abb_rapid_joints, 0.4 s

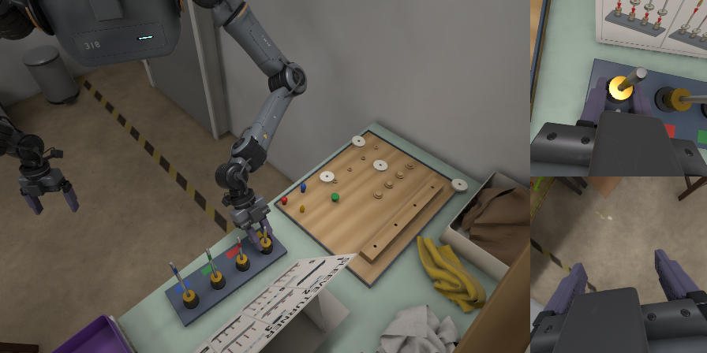R joints 56 72 -93 134 -62 -45 151, 305 -302 832, 25 -5 -97, -18 -98 0, 94. L joints 21 39 -48 99 -11 -71 86, 550 261 799, 57 26 -78, 42 -91 1, 33. Torso joints 433. Base. Camera 995 169 1632, -62 14 -77, 25 97 -2
T_ROB_R: MoveAbsJ [56.1,71.7,-93.0,133.6,-61.7,-44.7,151.5], vmax, fine, tool0;
T_ROB_R: g_MoveTo 94.0;
T_ROB_L: MoveAbsJ [20.7,38.6,-47.9,98.8,-10.5,-71.5,85.9], vmax, fine, tool0;
T_ROB_L: g_MoveTo 32.6;
Set_torso [433.4];
Set_base [0.0,0.0,0.0];

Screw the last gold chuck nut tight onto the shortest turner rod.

T_ROB_L: MoveAbsJ [23.8,33.6,-49.2,94.5,-5.0,-81.0,89.7], vmax, fine, tool0;
T_ROB_L: g_MoveTo 36.1;
Set_base [-0.4,0.0,0.1];
